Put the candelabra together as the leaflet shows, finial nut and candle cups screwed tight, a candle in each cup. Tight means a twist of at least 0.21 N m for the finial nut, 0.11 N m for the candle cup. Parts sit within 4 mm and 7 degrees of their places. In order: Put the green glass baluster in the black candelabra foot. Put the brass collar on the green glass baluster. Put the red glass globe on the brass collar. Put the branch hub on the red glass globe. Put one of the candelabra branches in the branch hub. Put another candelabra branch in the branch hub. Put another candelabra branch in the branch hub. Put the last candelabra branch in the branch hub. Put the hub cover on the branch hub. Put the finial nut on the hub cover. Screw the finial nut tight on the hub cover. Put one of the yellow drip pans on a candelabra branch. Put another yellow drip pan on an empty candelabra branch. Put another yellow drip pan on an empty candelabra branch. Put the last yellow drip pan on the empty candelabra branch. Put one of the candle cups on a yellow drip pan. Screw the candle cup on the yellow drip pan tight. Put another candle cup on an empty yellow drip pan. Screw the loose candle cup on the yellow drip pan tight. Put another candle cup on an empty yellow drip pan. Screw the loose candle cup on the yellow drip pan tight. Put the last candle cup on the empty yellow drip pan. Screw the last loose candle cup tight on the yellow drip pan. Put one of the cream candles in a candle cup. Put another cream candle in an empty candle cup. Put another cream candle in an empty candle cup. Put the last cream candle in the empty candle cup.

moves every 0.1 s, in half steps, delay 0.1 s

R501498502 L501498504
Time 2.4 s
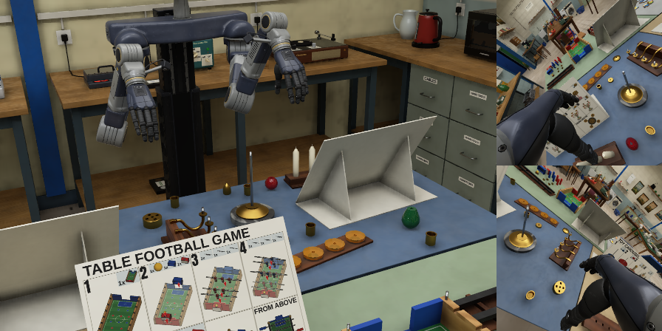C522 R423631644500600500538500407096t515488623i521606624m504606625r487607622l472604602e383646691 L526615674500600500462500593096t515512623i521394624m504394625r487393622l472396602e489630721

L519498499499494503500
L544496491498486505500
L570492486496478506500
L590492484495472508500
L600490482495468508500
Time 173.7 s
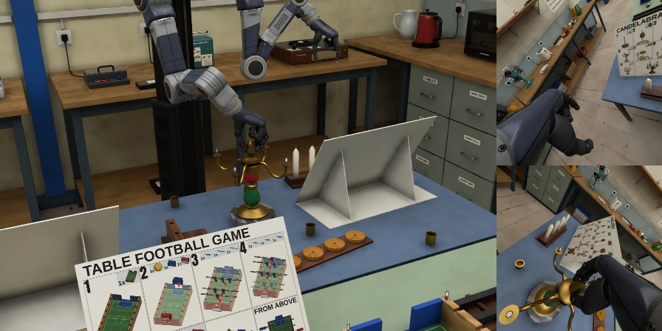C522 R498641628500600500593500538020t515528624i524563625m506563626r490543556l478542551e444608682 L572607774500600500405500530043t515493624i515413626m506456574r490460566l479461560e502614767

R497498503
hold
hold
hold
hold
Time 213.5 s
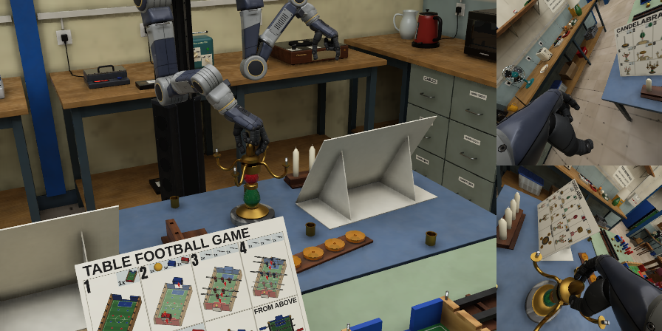C522 R498642628500600500598500480030t515524624i523569625m507570625r490542565l479539559e434613693 L572607774500600500405500530043t515493624i515413626m506456574r490460566l479461560e502614767

Rr500499501
hold
hold
Rt500508500i500494500m500492500
Rt500511500i500490500m500489500
Rt500501500i500500501m500501500
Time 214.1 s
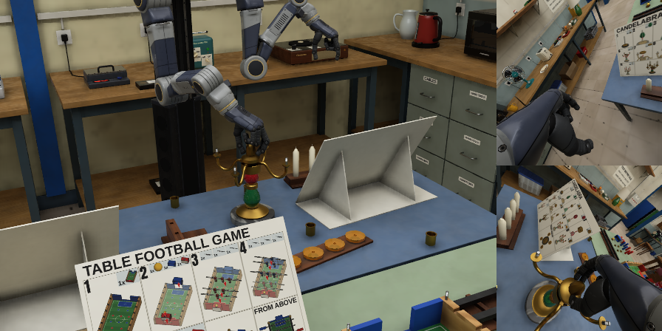C522 R498642628500600500598500479029t515525624i523568625m507569625r490540566l479539560e434613693 L572607774500600500405500530043t515493624i515413626m506456574r490460566l479461560e502614767

Rt501505498i500502499m500502499r500500499l500500499
Rt501513496i499498498m499499498r500500497l501500497
Rt502518494i499494497m499494497
R501498502500512500500i499494499r500500497l501501497
R501498502500536500500t502518495i499492498m500494498r500500497l501500497
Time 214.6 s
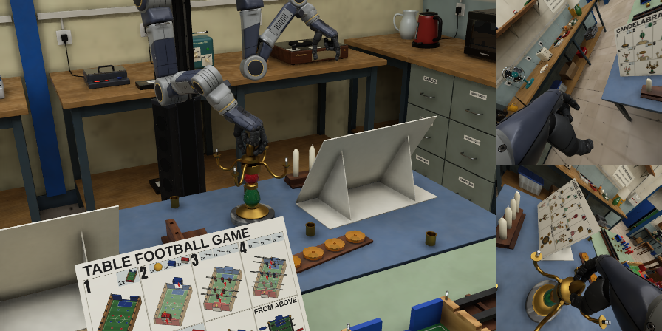C522 R498643628500600500598500479021t515528624i523566624m506564624r490540563l479539557e434613693 L571607774500600500405500530043t515493624i515413626m506456574r490460566l479461560e502614767

R501498502500562500500l500500498
R501498504500584500500m500495499r500500497l500500498
R501498504500598500500l500500498e494504539
R503498501499602498500r500501497l500501498e514500531
R503498501498602501500l500501498
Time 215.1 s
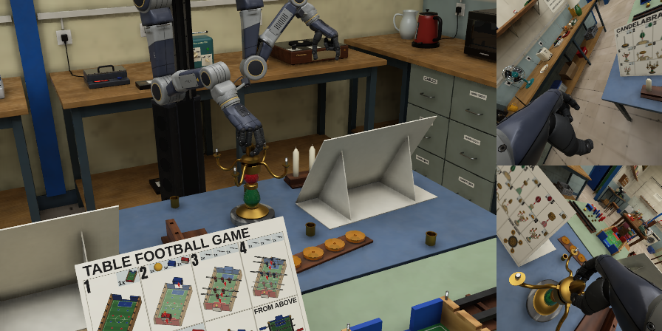C522 R497643628500600501568501426020t514529624i523566624m506564624r490540559l479540554e431615702 L571607774500600500405501530043t515493624i515413626m506456574r490460566l479461560e502614767

R501498502498604501500
R501498502498606501500t504517495r499501499l500501499e561488491
R500498500500608500500
R500498500500608500500
R498498501498608501500t505517495r500501499l500501499
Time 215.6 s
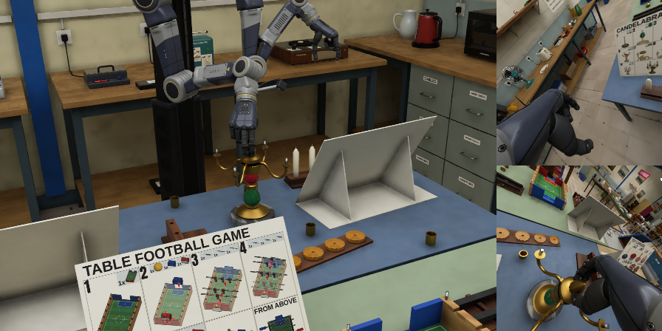C522 R497643629501600501476501403020t513529624i523565624m506564624r490542557l478541552e444612702 L572607774500600500405500530043t515493624i515413626m506456574r490460566l479461560e502614767

R498498501498600501500
R498498501500580500500
R498498501500556500500
R496498501500528500500
hold
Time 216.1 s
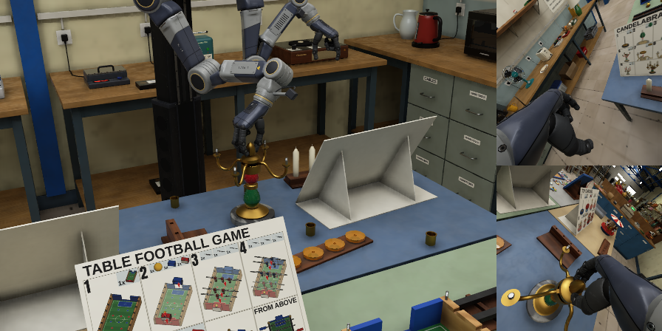C522 R498643629500600500414500449020t513530624i523565624m506564624r490542556l478542551e464603696 L572607774500600500405500530043t515493624i515413626m506456574r490460566l479461560e502614767

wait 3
R496498500
hold
R494498500500502500500
Rt506517495i499491498r500501500
R496498500
Rt504515495i499493498
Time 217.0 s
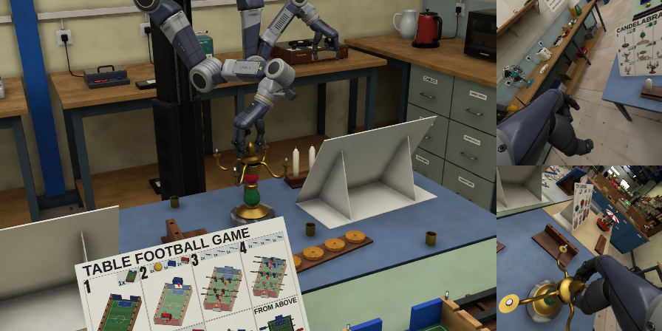C522 R498642629500600500412500453020t515529624i524566625m506563624r490543556l478542551e464602696 L572607775500600500405500530043t515493624i515413626m506456574r490460566l479461560e502614767

R496498500500498500500t501506498i499497499m500498499
R496498500500496500500t499500500i500501500m500501500r500499500
R496498500500478500500t499499500i500502500m500502500
R497498499500456500500t500498500i500503500m500504500
R498498501500432500500
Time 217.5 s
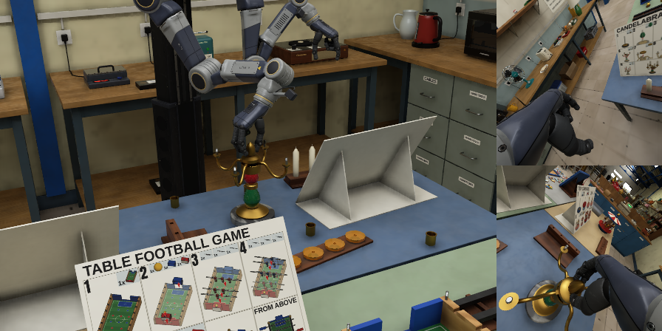C522 R497642629500600500416500446024t515527624i524567625m506564624r490542556l478542551e463604696 L572607774500600500405500530043t515493624i515413626m506456574r490460566l479461560e502614767

R496500501500412500500i500499500
R496500500499402498500i500499500
R497500499501400497500t500499500i500500501m500502501r500499502l500499501
R500500500500400500500t500498500i500502500r500498506l501498505
R500500500500400500500i500502500m500502501l500498504
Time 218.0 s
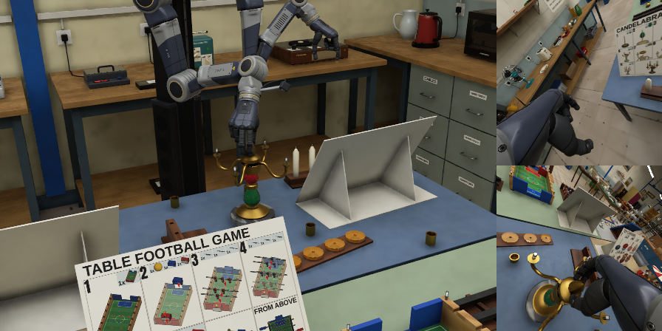C522 R497642629500600501481501402027t515526624i524568625m506567624r490542556l478542551e442613702 L571607775500600500405500530043t515493624i515413626m506456574r490460566l479461560e502614767

R500498500499400498500l501498504
R497498499499402498500r500500502l501498503
R497498499499402498500r500500502l501499503e485500484
R497500499501402497500r500500502
R497500499502400499500r500500502e516494453
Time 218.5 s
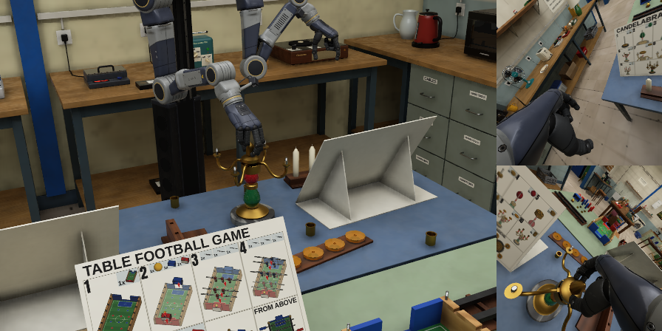C522 R498642629499600500569501427030t515524624i524570625m506569625r490540563l479538557e432615703 L572607774500600500405500530043t515493624i515413626m506456574r490460566l479461560e502614767

R500500500500398500500m501501500r500500502l500500501
R499498498499412498500l500500501
R499496498501432497500
R496498500502460499500
R496498501500484500500
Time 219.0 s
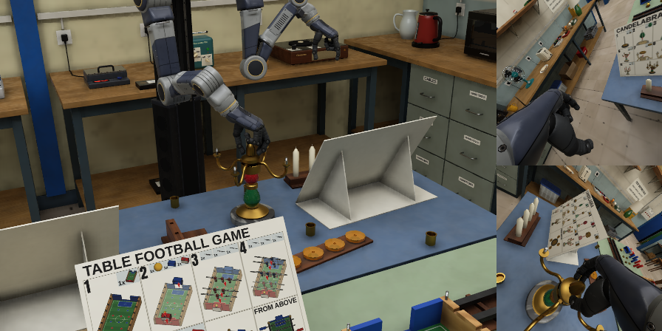C522 R498642628500600500600500502031t515524624i524570625m507570625r490540566l479539559e437612689 L572607774500600500405500530043t515493624i515413626m506456574r490460566l479461560e502614767

hold
hold
hold
hold
R500500500
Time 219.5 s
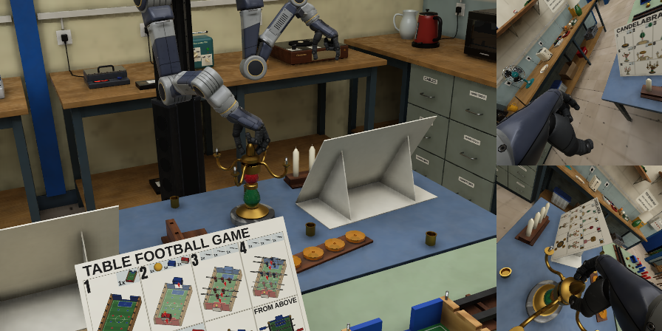C522 R498642628500600500600500509031t515524624i524570625m507570625r490540566l479539559e438611687 L572607775500600500405500530043t515493624i515413626m506456574r490460566l479461560e502614767

R501500502
R501500502
R499500503
hold
hold
Rt500504500i500495500m500495500
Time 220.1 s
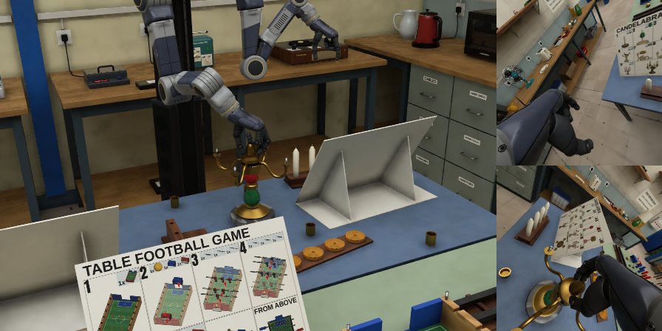C522 R498643628500600500600500509031t515524624i524570625m507570625r490540566l479539559e438611687 L572607774500600500405500530043t515493624i515413626m506456574r490460566l479461560e502614767

Rt500511500i500489500m500488500
hold
Rt501503499i499501499m499501499
Rt502514495i498497497m499498496r500500498l500501498
Rt503525490i498491496m499492494r500500497l501500497
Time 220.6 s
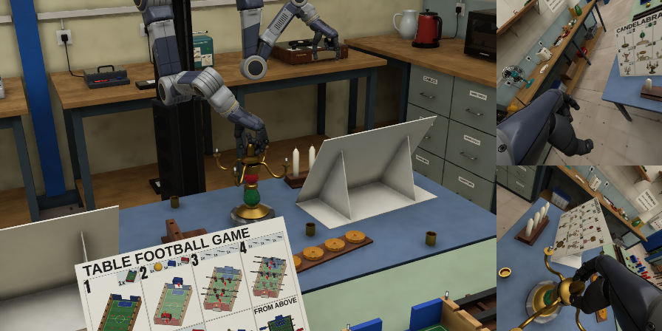C522 R498642628500600500600500509023t515527625i524565625m506564625r490540566l479539559e438611687 L572607774500600500405500530043t515493624i515413626m506456574r490460566l479461560e502614767

R500498500500506500500t503527490i498489497m500490496l501501497
R501496502500522500500t503527490i498486496m500489496r500500497l501501497
R501496502500542500500r500500497
R501498502500562500500l500500498
R501498502499576498500t504524492i499489497m499491497r500500497l500500498
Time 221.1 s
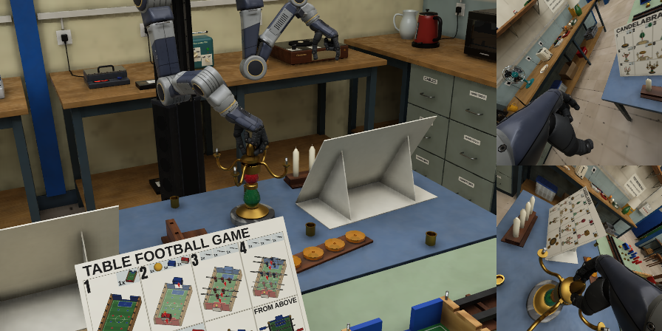C522 R498643628499600501599501487020t513529624i523564625m507563624r490540561l479540554e437612691 L572607774500600500405500530043t515493624i515413626m506456574r490460566l479461560e502614767

R499498503499580498500t505527490i498488496m499490496l500500498
R499498503500576500500i498488496m499489496r500501497l500501498
R500498500500562500500
R500498500498548501500t507527490
R501498502498542501500r499501499l500501499
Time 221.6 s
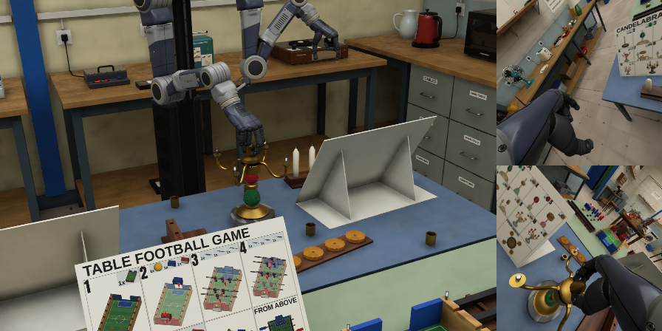C522 R498643628500600501570500429020t512529624i524564625m506564624r491541557l479541552e431615702 L572607774500600500405500530043t515493624i515413626m506456574r490460566l479461560e502614767

R501498502500542500500
R500498500500542500500
R500498500500540500500i498487496r500502499
R499498503500540500500
R499498503500540500500
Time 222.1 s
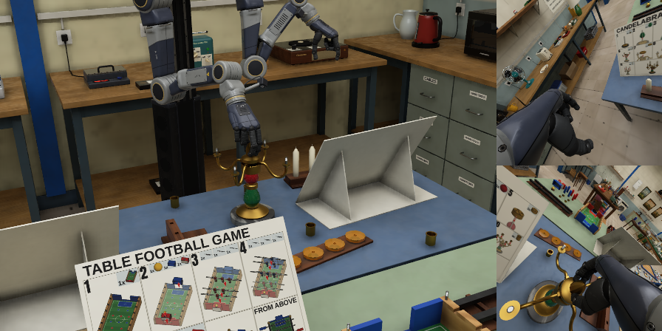C522 R498643628501600500538500407020t513529624i524564625m506564624r490543556l478542551e431615702 L572607774500600500405500530043t515493624i515413626m506456574r490460566l479461560e502614767

R498498501501542502500
R498498501501542502500
R499498503500540500500
R499498503500540500500t509527489
R498498501500542500500
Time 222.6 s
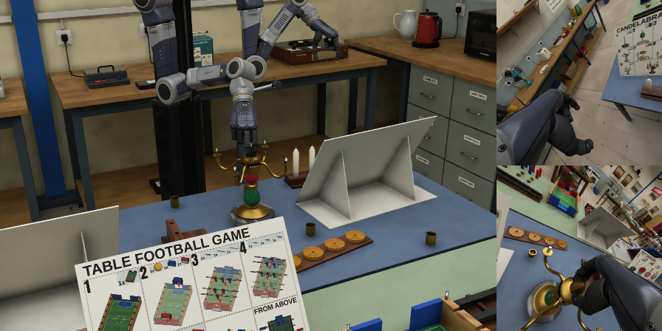C522 R498643629501600500500500400019t511530623i524563625m506564625r490543556l478542551e435614701 L572607774500600500405500530043t515493624i515413626m506456574r490460566l479461560e502614767

R498498501500538500500
R498498501500528500500
R498498501500518500500
R498498501502514499500
R498498501502514499500t511526490i497486495m500488495
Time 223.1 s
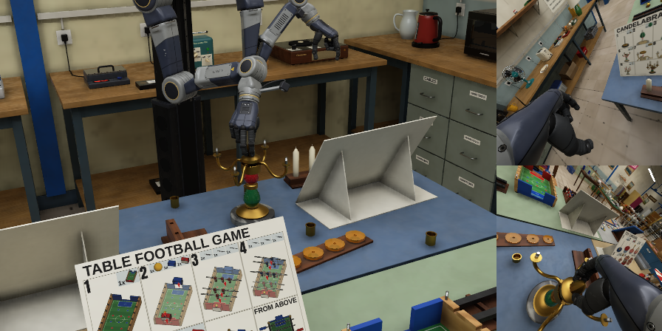C522 R498643629501600499474499403019t511530623i524564625m506564625r490543556l478542551e441613698 L572607774500600500405500530043t515493624i515413626m506456574r490460566l479461560e502614767

R498498501500514500500
R498498501501514502500
R498498501503514501500
R498498501502514499500
R499498503500514500500
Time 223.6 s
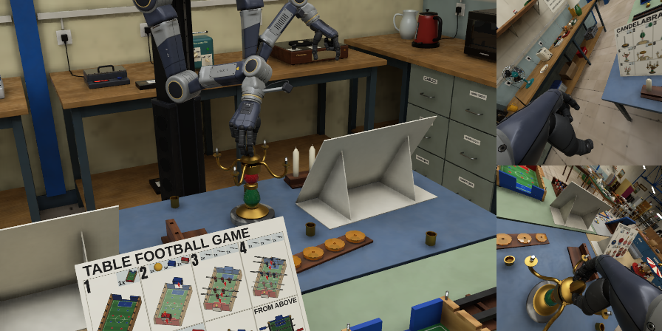C522 R498643629500600500463500407019t511530623i524564625m506564625r490543556l478542551e444612697 L572607774500600500405500530043t515493624i515413626m506456574r490460566l479461560e502614767

R498498501500496500500t512526490
hold
hold
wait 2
Rt506515496i498492498m500494498
Rt501501500i500499500m500499500
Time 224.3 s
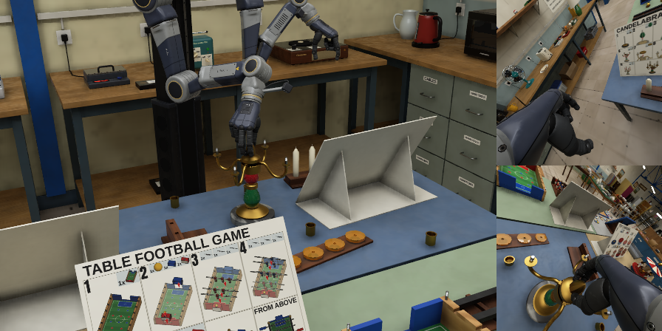C522 R498643629500600500463500407019t513530623i524564625m506564624r490543556l478542551e444612697 L572607774500600500405500530043t515493624i515413626m506456574r490460566l479461560e502614767

Rt500499500i500501500m500501500
R498500501t500498500i500503500m500503500
Rt500497500i500504500m500504500
Ri500504500
Ri500502500
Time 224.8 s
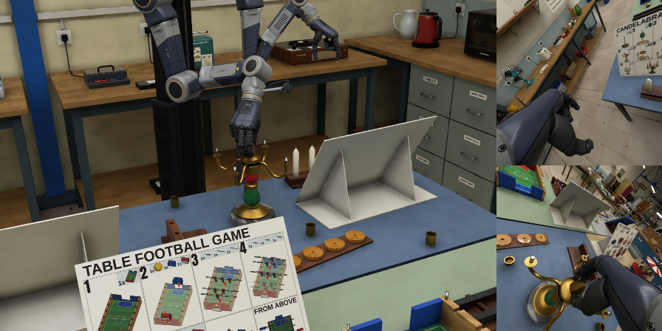C522 R498643628500600500463500407025t513527624i525566625m506566625r490543556l478542551e444612697 L572607774500600500405500530043t515493624i515413626m506456574r490460566l479461560e502614767

Rt501498500m500501500r500498504l500499504
Rt502498500i499501500m500501500r500499503l500499503
Rr500498507l501498505
Rr500499504l500500503
Rr500500504l500500503
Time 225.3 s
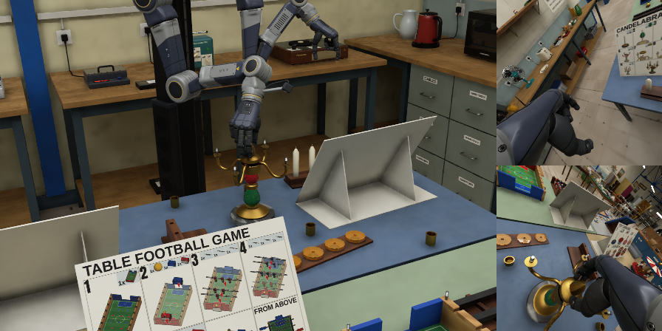C522 R498643629500600500463500407031t514523624i524570625m506569625r490541561l479540555e444612697 L572607774500600500405500530043t515493624i515413626m506456574r490460566l479461560e502614767

Rr500500502l500500503
Rm500501500r500500502l500500502
hold
Rr500500502l501499501
Rr500499501l501499501
R496498501r500499501
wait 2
Rt501502500i500497500m500497500
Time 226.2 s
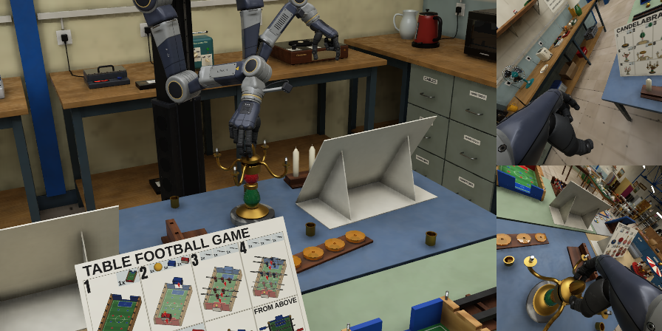C522 R498643629500600500463500407032t514523624i524570625m506570625r490540566l479539559e444612697 L572607774500600500405500530043t515493624i515413626m506456574r490460566l479461560e502614767

Rt501511500i500489500m500489500
Ri500488500m500488500
Rt500510500i500498500m500495500
Rt501509498i499495498m500497498r500500499l500500499
R499500503t502521493i498489496m500491495r500500497l500500498
Rt503527489i497485494m500487493l501500497
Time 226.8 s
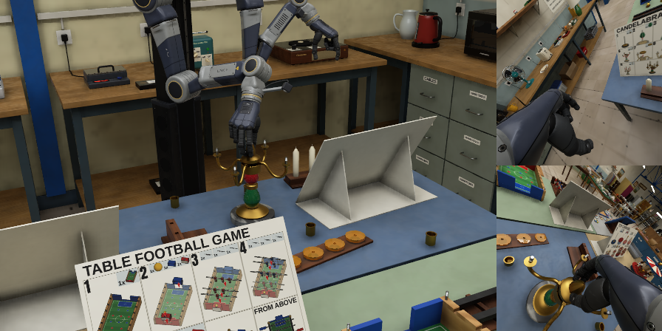C522 R498642629500600500463500407021t515529625i524565626m506564626r490540565l479539559e444612697 L572607774500600500405500530043t515493624i515413626m506456574r490460566l479461560e502614767

Rr500500497
Rt503527489i497482494m499485494r500500497l501501497
R498500501r500500497
R498502501500502500500i497483495r500500497l500500498
R499502503500516500500t504528490r500500497l500500498
R499502503500532500500t504531488i497482494m500485494l500500498
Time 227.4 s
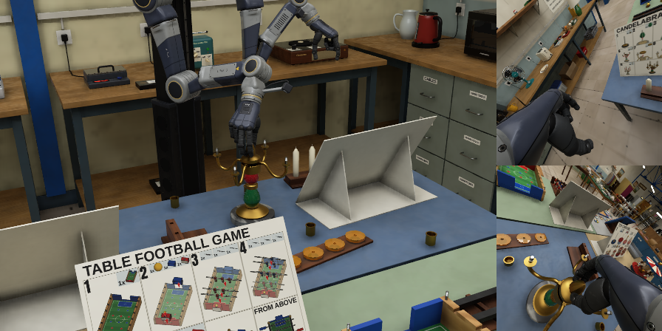C522 R498643629500600500462500407019t515529624i524564626m505562625r490540560l479540554e444612697 L572607774500600500405500530043t515493624i515413626m506456574r490460566l479461560e502614767

R498502501500540500500t505532487i497481493m500484493r500501498l500501498
R497502503501542502500t507532487
R495502504501542502500t510533487i496483494m499483492l500501499
R495502504502540499500r499501499l500501499
R495502504502532499500
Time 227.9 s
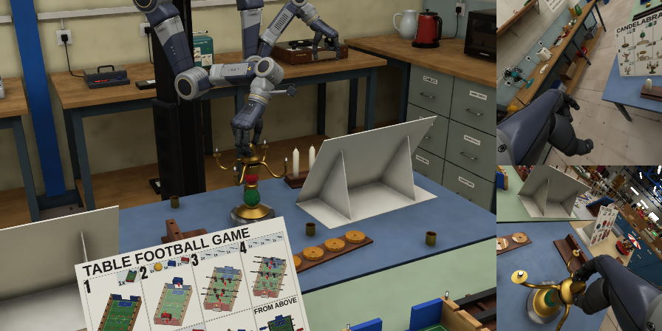C522 R498643628500600499433499426018t509530624i525562626m506564626r491541557l479541552e453608694 L572607774500600500405500530043t515493624i515413626m506456574r490460566l479461560e502614767

R497500503500522500500t513532487i496482493r500501499
R496500501500516500500
R496500501500514500500
R496500501500516500500t515532487i496481493r499501499
R497500503500516500500
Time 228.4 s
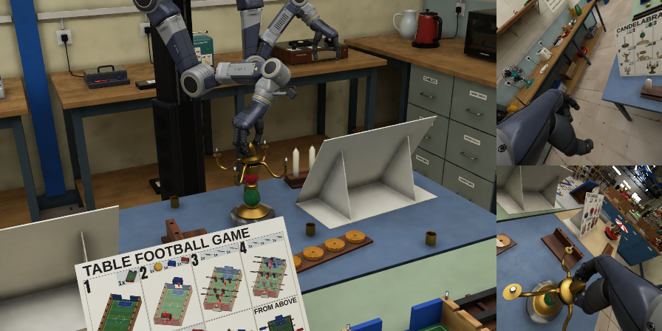C522 R498643629500600499420500440017t509530624i525563626m505562625r490542556l478542551e458606692 L572607774500600500405500530043t515493624i515413626m506456574r490460566l479461560e502614767

hold
Rt515532486i495480492r500501500
R498500501502502499500
hold
Rt513527490i497483494m500488495
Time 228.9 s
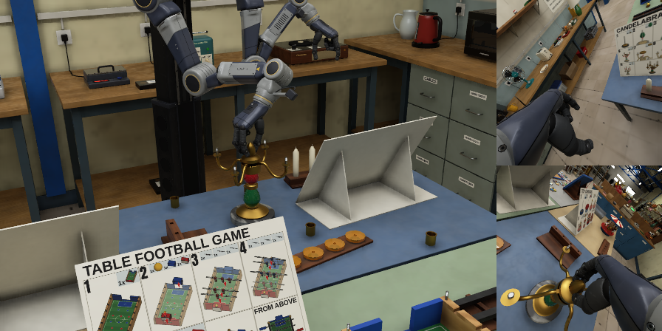C522 R498643629500600500416500446018t511530624i524564626m505562625r490543556l478542551e459605692 L572607774500600500405500530043t515493624i515413626m506456574r490460566l479461560e502614767

Rt505511497i499493498m500495498
R498496501500500500500t499500500i500501500m500501500
R498496501500482500500t499498500i499502500m500502500
R498498501500458500500t500497500i499503500m500503500
R497498499500432500500t500497500i500503500m500503500
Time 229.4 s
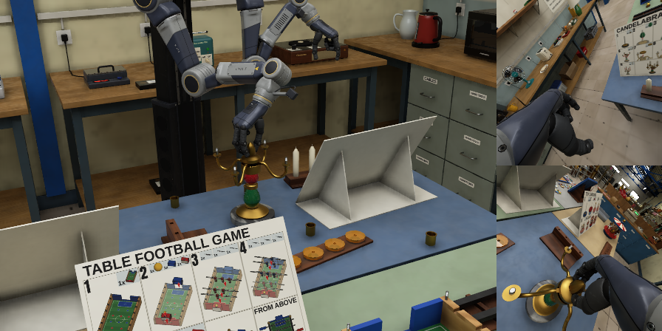C522 R498643629500600500422500438023t511528624i525566626m505564625r490543556l478542551e458605692 L572607774500600500405500530043t515493624i515413626m506456574r490460566l479461560e502614767

R497498499499416498500t502495500i500505499m500506500r500500503l501498502
R496498501499422498500t503497500i500503499m501505500r500498506l501498506
R496498501500440500500r500499503l500499504
R498500501500466500500t502500500i499500500m501501500r500497504l500499503
Rr500499505l500500502
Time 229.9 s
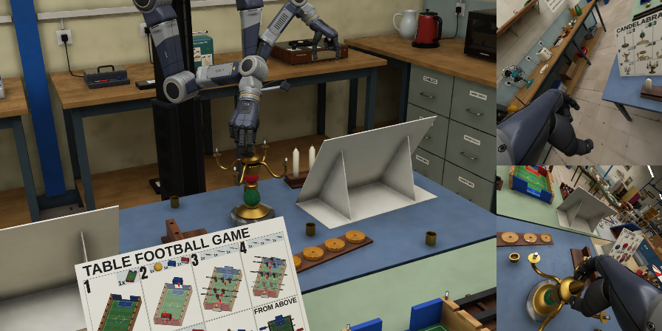C522 R497642629500600501474500403032t514523624i524571625m506571626r490542561l479540556e442612698 L571607775500600500405500530043t515493624i515413626m506456574r490460566l479461560e502614767

hold
Rr500500502l500500502
Rt501503500i500497500m500496500r500500501l501500502
R498498501t501511500i500488500m500488500
R497498499t500511500i500488500m500488500
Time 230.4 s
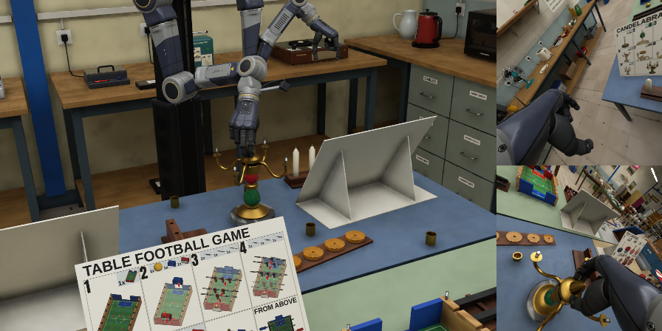C522 R498643629500600500476500403031t515524624i523570625m506570626r490540565l478539558e441613698 L572607774500600500405500530043t515493624i515413626m506456574r490460566l479461560e502614767

Rt500507500i500497499m500497499
Rt501511497i499496498m500496497r500500499
Rt503523491i498490496m499491494r500500497l500500498
Rt504532486i497484495m499485493
Ri497484494r500500497l501500497
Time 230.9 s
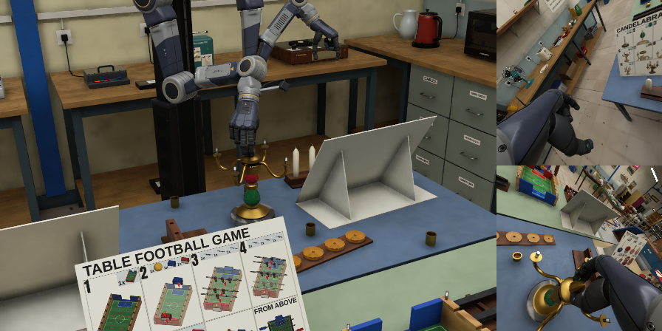C522 R498643629500600501476501403020t515529624i524565626m506564625r490540564l479539558e441613698 L572607774500600500405500530043t515493624i515413626m506456574r490460566l479461560e502614767

Rt504532487i497482494m500484493r500500497
R497500499l501501498
R498502501500502500500r500500497l500500498
R498502501500516500500
R498502501500532500500i498483494r500501497l500500498
R498502501500540500500
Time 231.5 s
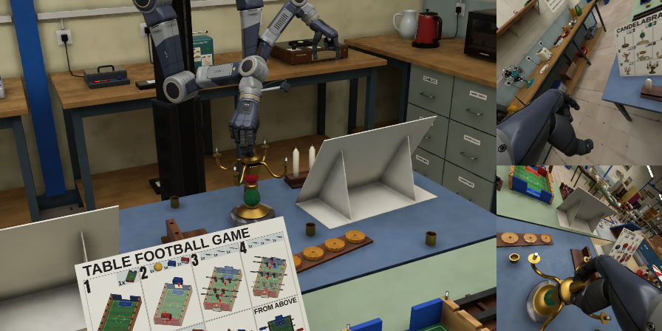C522 R498643628500600500468500405019t513529624i524564626m507563625r490540560l479540554e442612698 L571607775500600500405501530043t515493624i515413626m506456574r490460566l479461560e502614767

R498502501500542500500
R496502501500542500500t508532487r500501498l500501498
R495502504500542500500t511532487i496486495m497483493
R495500504501542502500
R494500502503540501500t514532487i496486495r499501499l500501499
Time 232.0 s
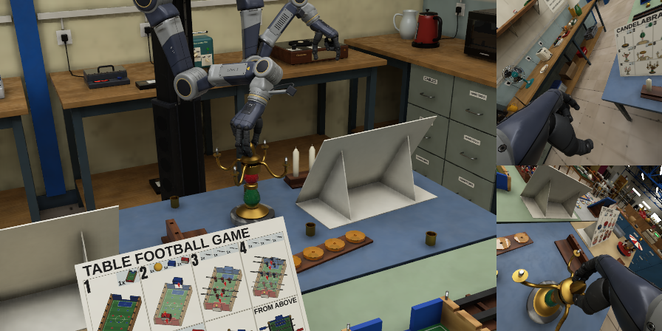C522 R498643628501600499437500422018t509530624i525562625m507564625r490541557l478541552e451609694 L572607774500600500405500530043t515493624i515413626m506456574r490460566l479461560e502614767

R496500501500526500500t515531487i496484494m500484493
R496500501500510500500
hold
R496500501t516532487r500501500
Rt513526491i497486495m500488495
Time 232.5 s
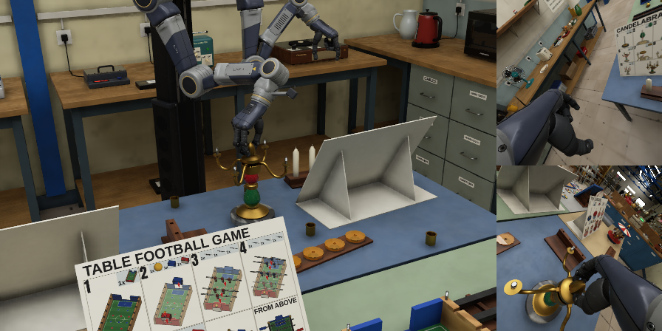C522 R497643629500600500424500435017t510530624i525564626m505561625r490542556l478542551e456606693 L572607775500600500405500530043t515493624i515413626m506456574r490460566l479461560e502614767

R501498497t503510497i499494498m500498499
R501496497t497499500i500499500m500504501r500499500
R501496497500486500500t497498500i500501500m500505501
R499496498499470498500t499497500i500502500m500505501
R497498499499454498500t500496500i500503500m500504500
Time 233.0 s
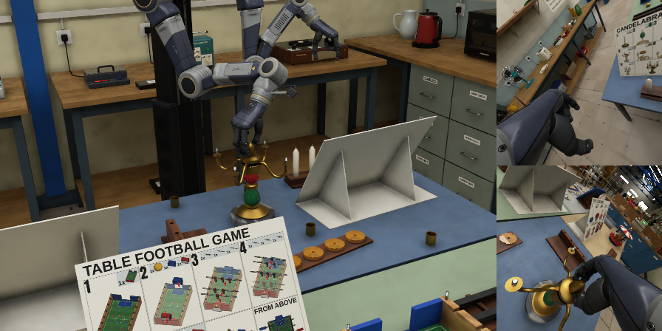C522 R498643629500600500429500430022t509528624i525566626m505565626r490542556l478542551e455607693 L572607774500600500405500530043t515493624i515413626m506456574r490460566l479461560e502614767

R496500501500442500500t503495500i499505500m500506500r500499502l500499501
R496500501500446500500t504496500i499503499m501504499r500499506l501498505
R498498501499460498500t505498501m501502500r500499505l500499504
R500498500499478498500l501499506
Rt502501500r500500502
